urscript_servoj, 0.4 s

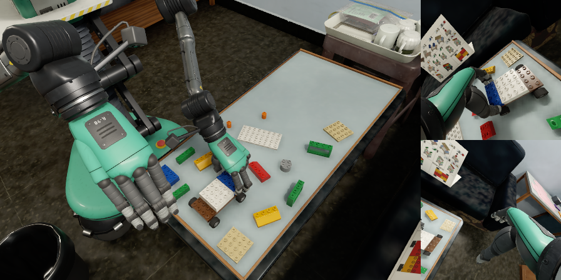R joints 46 20 -37 102 14 -87 38, 583 -92 344, 0 0 -100, 100 0 0, 96, tips 15 -12 123, 21 106 124, 4 106 125, -13 107 122, -28 104 102. L joints 25 16 -39 74 -8 -47 50, 529 116 62, 1 0 -100, -100 -6 -1, 57, tips 14 -9 124, 24 -81 125, 6 -81 125, -10 -43 56, -22 -42 51. Torso joints 179. Camera 837 -145 699, -54 38 -76, 65 76 -8
servoj([0.7963, 0.3452, -0.6418, 1.7733, 0.2382, -1.5161, 0.6694]) # right
rq_move(0) # right
set_thumb([0.015, -0.012, 0.123]) # right
set_index([0.021, 0.106, 0.124]) # right
set_middle([0.004, 0.106, 0.125]) # right
set_ring([-0.013, 0.107, 0.122]) # right
set_little([-0.028, 0.104, 0.102]) # right
servoj([0.4305, 0.2739, -0.6888, 1.2911, -0.1408, -0.8141, 0.8795]) # left
rq_move(104) # left
set_thumb([0.014, -0.009, 0.124]) # left
set_index([0.024, -0.081, 0.125]) # left
set_middle([0.006, -0.081, 0.125]) # left
set_ring([-0.010, -0.043, 0.056]) # left
set_little([-0.022, -0.042, 0.051]) # left
set_torso([0.179])

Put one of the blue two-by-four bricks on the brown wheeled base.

servoj([0.8012, 0.3423, -0.6418, 1.7675, 0.2392, -1.5166, 0.6676]) # right
servoj([0.4347, 0.2623, -0.6916, 1.2471, -0.1520, -0.7894, 0.8879]) # left
rq_move(144) # left
set_thumb([0.019, -0.054, 0.112]) # left
set_index([0.022, -0.060, 0.121]) # left
set_middle([0.006, -0.061, 0.120]) # left
set_torso([0.178])
